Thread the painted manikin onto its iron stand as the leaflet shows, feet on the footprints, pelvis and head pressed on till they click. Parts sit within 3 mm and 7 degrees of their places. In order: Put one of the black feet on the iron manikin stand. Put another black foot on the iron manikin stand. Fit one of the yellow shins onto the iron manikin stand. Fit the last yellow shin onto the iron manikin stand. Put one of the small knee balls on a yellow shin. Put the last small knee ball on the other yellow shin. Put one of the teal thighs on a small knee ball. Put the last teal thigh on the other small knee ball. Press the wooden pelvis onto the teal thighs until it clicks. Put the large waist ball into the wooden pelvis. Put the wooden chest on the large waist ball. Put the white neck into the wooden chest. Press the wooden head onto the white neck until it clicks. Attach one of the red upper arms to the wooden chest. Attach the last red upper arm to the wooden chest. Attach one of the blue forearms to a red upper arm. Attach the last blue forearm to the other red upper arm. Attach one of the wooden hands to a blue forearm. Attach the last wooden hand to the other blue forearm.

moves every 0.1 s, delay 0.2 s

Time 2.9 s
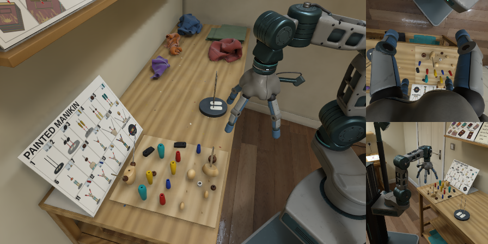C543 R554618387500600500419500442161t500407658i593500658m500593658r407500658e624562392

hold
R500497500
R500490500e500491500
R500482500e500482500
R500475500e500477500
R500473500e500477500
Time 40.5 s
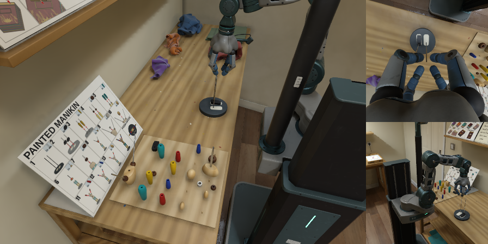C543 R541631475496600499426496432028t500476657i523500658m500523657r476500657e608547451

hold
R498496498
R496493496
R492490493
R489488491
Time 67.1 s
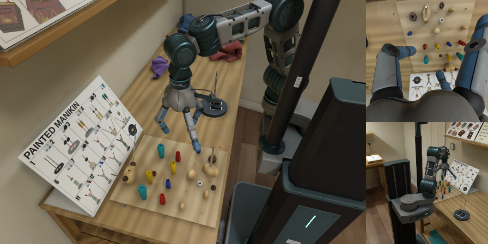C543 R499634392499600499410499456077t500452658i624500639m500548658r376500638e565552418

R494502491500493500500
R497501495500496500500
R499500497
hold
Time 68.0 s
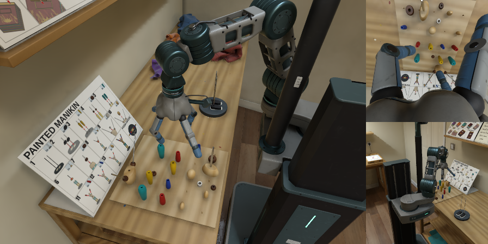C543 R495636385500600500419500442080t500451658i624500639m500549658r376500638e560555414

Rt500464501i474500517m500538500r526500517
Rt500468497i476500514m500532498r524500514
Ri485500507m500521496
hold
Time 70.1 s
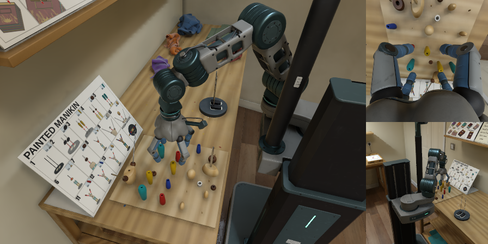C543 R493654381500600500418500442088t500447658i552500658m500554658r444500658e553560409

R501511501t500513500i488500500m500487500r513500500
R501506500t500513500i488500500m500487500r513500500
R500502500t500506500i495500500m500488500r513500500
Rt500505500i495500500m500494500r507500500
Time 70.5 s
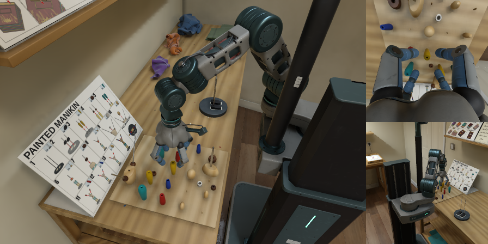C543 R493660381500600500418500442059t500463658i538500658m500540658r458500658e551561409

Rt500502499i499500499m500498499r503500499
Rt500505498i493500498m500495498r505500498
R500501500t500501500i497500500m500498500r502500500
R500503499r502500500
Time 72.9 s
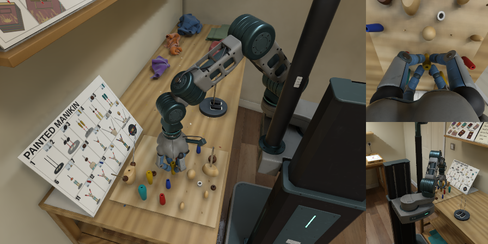C543 R493671381500600500418500442020t500481659i520500658m500520659r479500658e547566407

Rt500505498i496500497m500493497r506500497
Rt500509497i492500495m500487495r512500495
R500499500t500510496i491500494m500486494r514500494
R500496501t500508497i490500495r513500495
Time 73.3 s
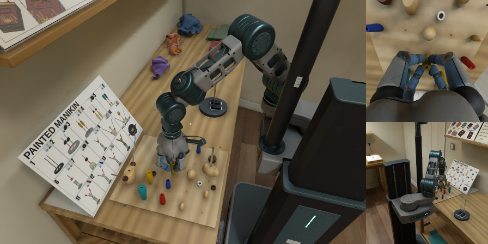C543 R493672381500600500419500442020t500481657i517500658m500520658r478500657e547566407

R500493501
R500491501
R500490501
R500489500
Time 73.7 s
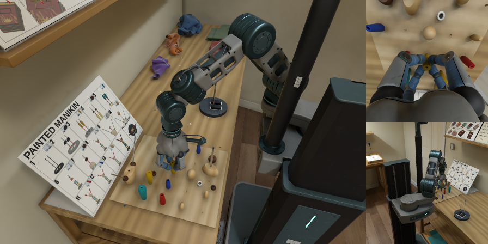C543 R493670381500600500418500442018t500483658i517500657m500519658r480500658e548565407

R501487500
R502481500
R502474500
R501465500
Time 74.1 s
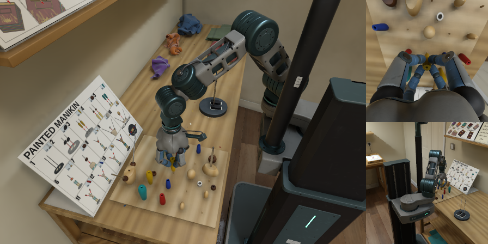C543 R493665381500600499418500442018t500483658i517500657m500519658r480500658e549563408

R500459500
R500453501t500509496i489500495m499485493r514500493
R502451505t500510495i488500494m499484492r516500492
R506453513t500511495i486500493m499482491r517500491
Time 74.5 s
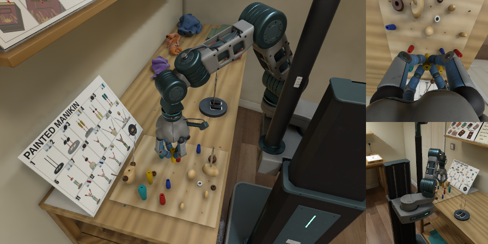C543 R494649381500600499419499442018t500483658i517500657m500519658r480500658e556557411

R510459522m499483492
R514467533501499500500m499483491
R517474540m499483491r517500492
R520481545500499499500m499483491
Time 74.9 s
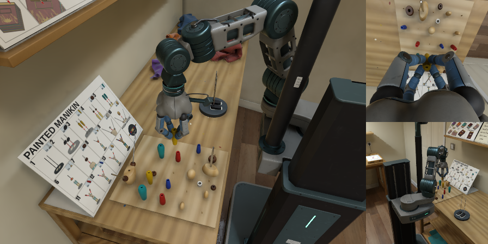C543 R496632386499600499419499442017t500483657i517500657m500519658r480500657e561554415

R520487546500498499500m499483492
R520492548m499483492
R520494548m499483492
R522495546500499500500m499483491
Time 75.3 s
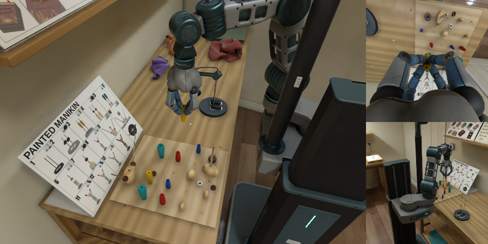C543 R503623405499600500420499440017t500483657i517500657m500519658r480500658e572550426

R523495544m498483491
R522494544501498499500m498483491
R521494546m498483491
R521495546m498483491
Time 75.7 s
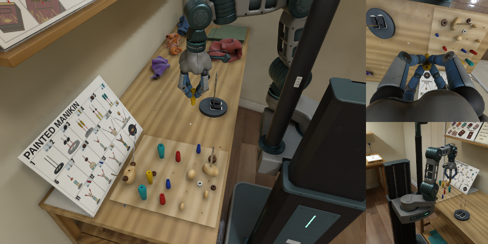C543 R512621425499600499421499439017t500483657i517500657m500519658r480500658e584547435

R522495547500499500500m498483491
R522494548m498483491
R522494548500499500500m498483491
R521493548m498483491
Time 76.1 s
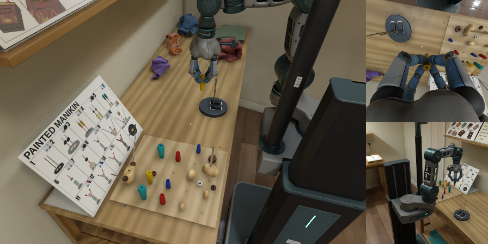C543 R521619444500600500422499437017t500483657i517500657m500519658r480500658e593547441

R519493547501499500500m498483491
R519493546501499499500m498483491
R519494543500499499500m498483491
R518497538500499500500m498483491
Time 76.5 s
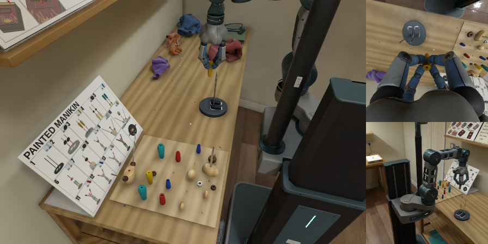C543 R530616465499600500423499436017t500483657i517500657m500519658r480500658e600547446

R515501531m498483491
R510509521m498483491
R506516513m498483491r517500491
R503516506m498483491
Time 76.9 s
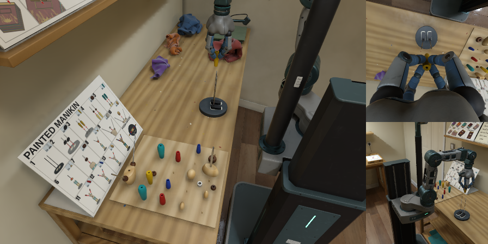C543 R537615481500600499424499435017t500483657i516500657m500519658r480500658e602547451

R502512501m498483491
R501506499i487500493m498483491
Rm497483491
Rm497483491
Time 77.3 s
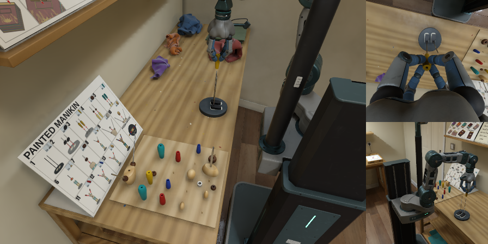C543 R539621485500600499424500435017t500483657i516500657m500519658r480500658e603547452

Rm497483491
Rm497483491
R500501500501499501500m497483491
R500502500m497483491
R501502499501500501500t499510495m497483491
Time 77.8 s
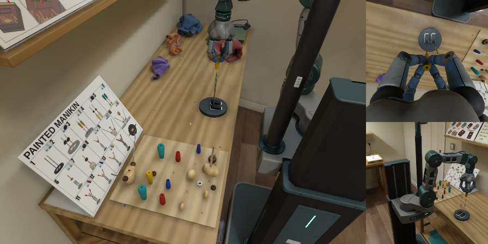C543 R539621485500600500424500435017t500483657i516500657m500519658r480500658e603547452

R501502499501500501500t499510495m497483491
R501502499501500502500t499510495m497483491
R501502499m497483491
R500503500m497483491
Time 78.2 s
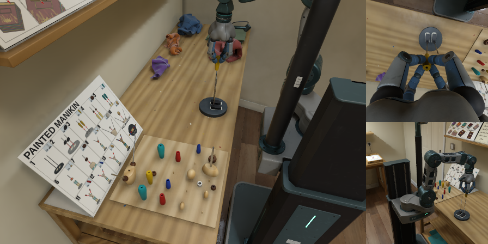C543 R539622484498600501425499434017t500483657i516500657m500519658r480500658e604547452

R500504500m497483491
R500505500m497483491
R501505500t499510496m497483492
R500506500t499510496m497483492
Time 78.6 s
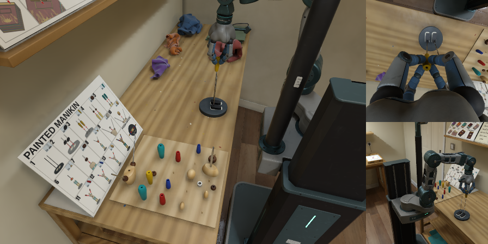C543 R539624484497600502425499434017t500483657i516500657m500519658r480500658e605547451

R500506501t499510496m497483492
R500506500t499510495m497483491
R501506500t499510495m497483491r518500491
Rt499510495i488500494m497483491
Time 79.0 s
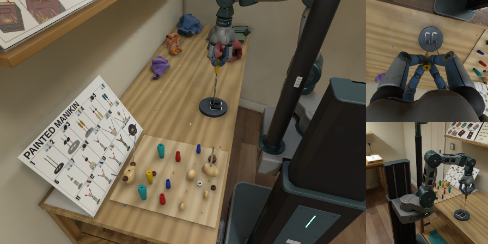C543 R539626485497600502425499434017t500483658i516500657m500519658r480500658e604547452

R500501500m497483492
Rm497483492
Rm497483492
Rt499510495m497483491
R500503500t499510495m497483491
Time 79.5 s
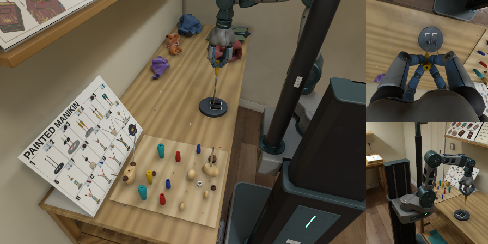C543 R539628484497600502425499434017t500483658i517500657m500519658r481500658e604547452

R500507500t499510495m497483491
R500512500t499510496m497483492
R500517499t499510496m497483492
R500523499t499510496m497483492
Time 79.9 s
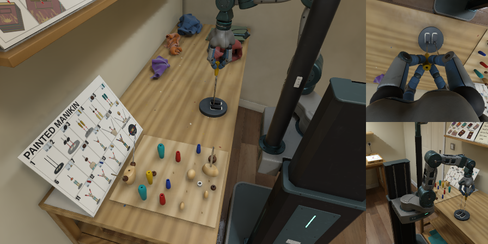C543 R539630484497600502425499434017t500483658i517500657m500519658r481500658e604547452

R499528499t499510495m497483491
R499531500t499510495m497483491
R500532500t499510495m497483491
R500531500t499510495m497483491
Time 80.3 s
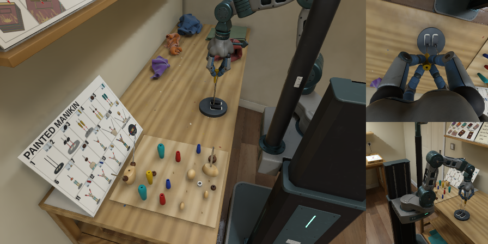C543 R539640484497600502424499435017t500483658i517500657m500519658r481500658e601548454

R500530501t499510495m497483491
R499526501t499510495m497483491
R500521500t499510495m496483491
R500514500t499510495m496483491
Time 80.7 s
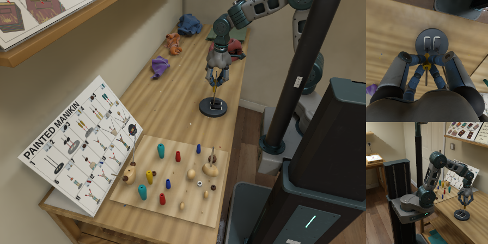C543 R539653485497600501425499434017t500483658i517500657m500519658r481500658e596550456

R500509500t499510495m496483491
R500504500t499510495m496483491
Rt499510495m496483491
R500500500t499510496m496483492
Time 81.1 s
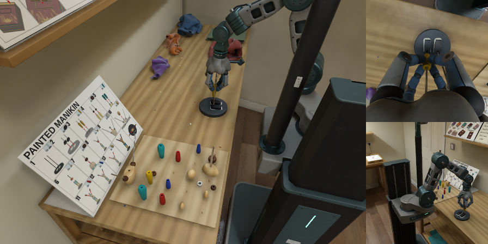C543 R539659485497600502425499434017t500483658i517500657m500519658r481500658e593551458

Rt499510495m496483491
Rt499508497i491500496m497487494r514500494
Rt500503499i497500499m499496498r505500498
Rt500499500i501500500m500501500r499500500
Rt500497500i503500500m500503500r497500500
Rt500495499i505500499m500505499r495500499
Rt500490499i510500500m500509499r491500499
Rt500492499i508500500m500507499r494500499
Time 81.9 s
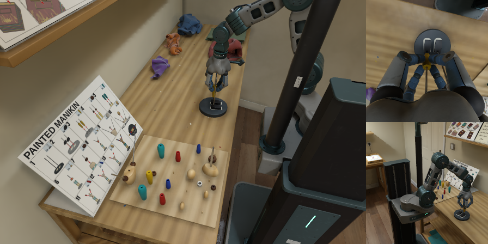C543 R539659485497600502425499434022t500480658i519500657m500521658r478500658e593551458

Rt500495500m500504500r497500500
hold
hold
R500497500
R500492500
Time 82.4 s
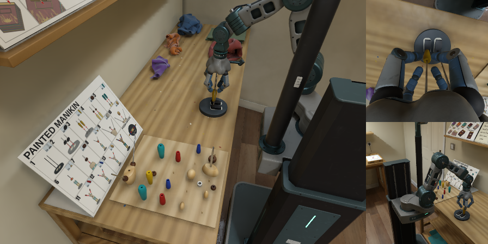C543 R539659485497600502425499434037t500472657i527500657m500528658r472500657e593551458

R501484501
R501478501
R501469501
R501461499
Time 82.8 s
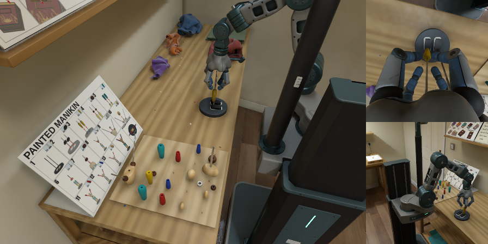C543 R539654485497600502425499434037t500472657i527500657m500528658r472500657e595550457

R500455498
R500453497
R497456494
R494462489
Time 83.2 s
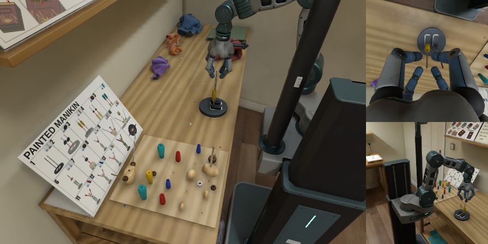C543 R539637485496600502424499434037t500472657i527500657m500528658r472500657e602548454

R489473480500501499500
R484483471500502499500
R480493464500503499500
R477499460
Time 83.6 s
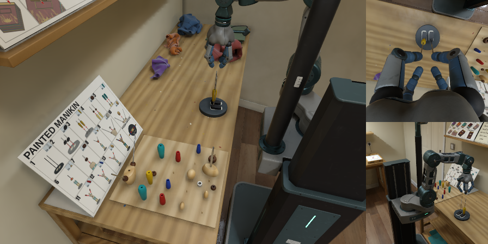C543 R536623478497600502424499435037t500472657i527500657m500528658r472500657e604547450

R474501457499502500500
R473501456499503500500
R473500457499503500500
R475500457499502500500
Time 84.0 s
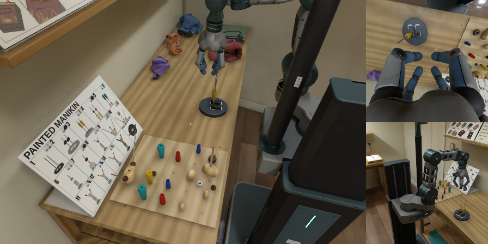C543 R526622461498600502421499438037t500472657i527500657m500528658r472500657e599547446

R475500457500502500500
R475500455500502500500
R473500454499503500500
R472500455499503500500
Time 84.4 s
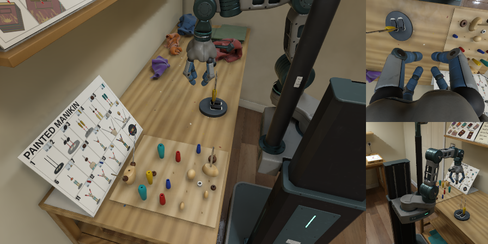C543 R516622442498600502419500441037t500472657i527500657m500528658r472500657e589547441

R474500455499503500500
R476501454
R477500454500502500500
R476499454500503500500
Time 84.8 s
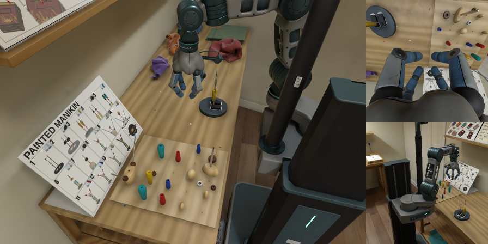C543 R504622423499600501417500445037t500472657i527500657m500528658r472500657e577549434

R475501455499503500500
R475503456499502501500
R475503455499502501500
R476502453500503500500
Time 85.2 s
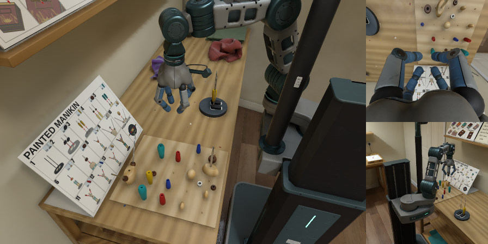C543 R494623403500600501414500448037t500472657i527500657m500528658r472500657e565552423

R476504454500503500500
R476510457499503500500
R478520462499503501500
R480530466
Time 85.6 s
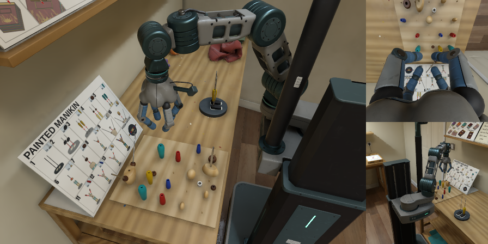C543 R484624384500600501412501452037t500472657i527500657m500528658r472500657e553558410

R484539475
R488544486
R492543496
R496538499
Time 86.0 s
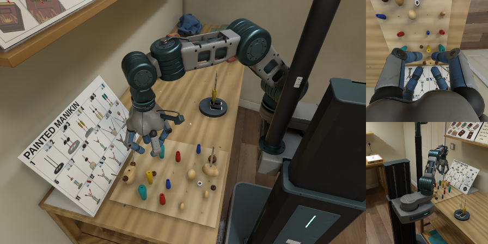C543 R476640370500600500411500454037t500472657i527500657m500528658r472500657e541568399

R497535501
R497534502
R497531503
R497527502
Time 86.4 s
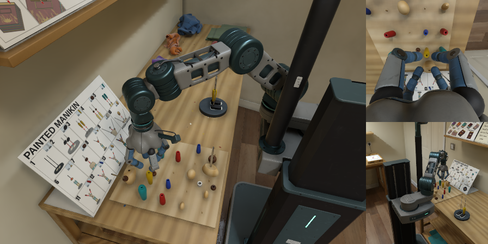C543 R474654370500600500411500454037t500472657i527500657m500528658r472500657e539572398

R498521501
R500517501
R500514501
R500513501
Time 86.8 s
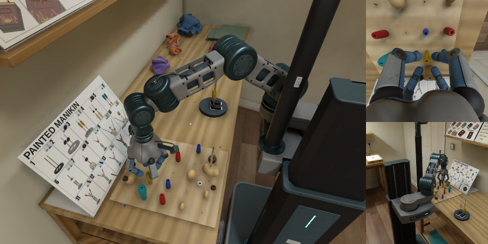C543 R473665370500600500411500453037t500472657i527500657m500528658r472500657e536576398

R500511500
R500509500
R500505500
hold
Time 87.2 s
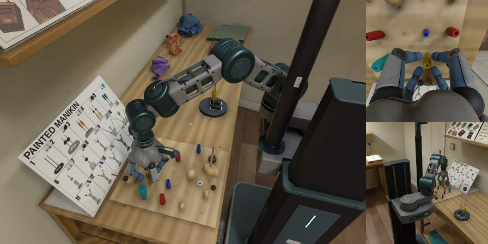C543 R473671371500600500411500454037t500472657i527500657m500528658r472500657e534578398

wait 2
R500500500t500504500i496500500m500495500r505500500
hold
Rt500505500i496500500m500495500
Rt500505500i496500500m500495500r505500500
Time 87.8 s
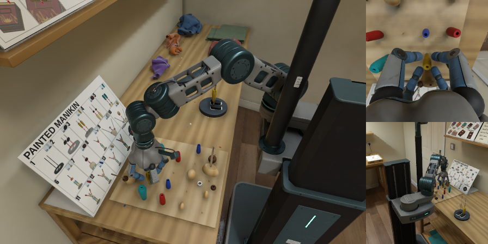C543 R473671371499600500411499454036t500473657i527500657m500527658r473500657e534579398

Rt500505500i496500500m500495500r505500500
Rt500505500i496500500m500495500r505500500
Rt500505500i496500500m500495500r505500500
Rt500499500i496500500m500499500r502500500
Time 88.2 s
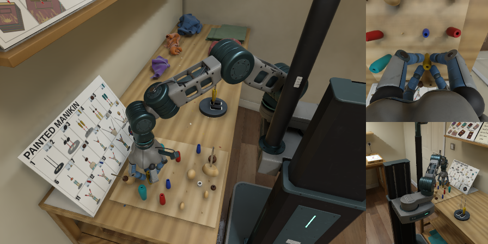C543 R473671371499600500411499454023t500479657i522500657m500521658r479500657e534579398

Rt500502499i498500499m500496498r503500499
Rt500506497i492500496m500490495r509500495
Rt500510495i487500493m500485492r514500492
Rt500510495i486500493m500484492r515500492
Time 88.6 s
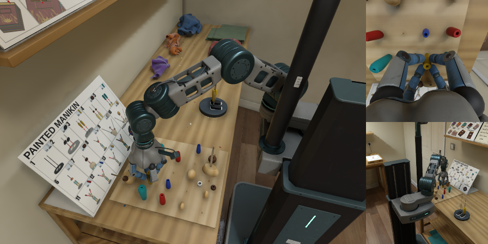C543 R473671371499600500411499454020t500480658i520500658m500519658r481500658e534579398

hold
R500498500
R500495500
R500492500
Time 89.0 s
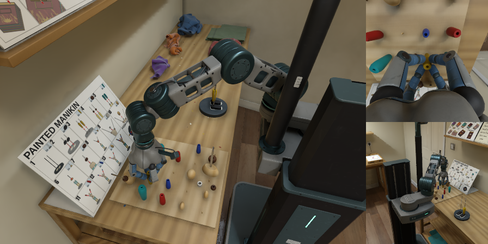C543 R473671371499600500411499454017t500482657i519500657m500518657r482500657e534579398

R501490500
R501489499
R502488499
R502484499
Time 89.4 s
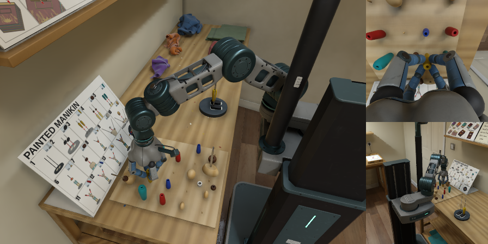C543 R473668371499600500411499453017t500482657i519500657m500518657r482500657e535577398

R502477500
R503468500
R504461499
R506454499
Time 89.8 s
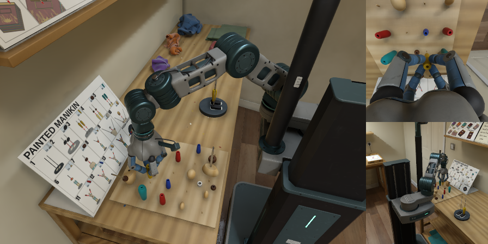C543 R474660370499600500411499454017t500482657i519500657m500518657r482500657e537574398

R506448499
R508446503
R510449508
R514455516
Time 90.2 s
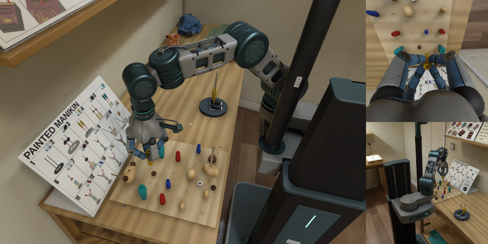C543 R476639370499600500411499454017t500482657i519500657m500518657r482500657e542568400

R518464526500499499500
R522473535500498499500
R526481541500497499500
R528488544501496499500
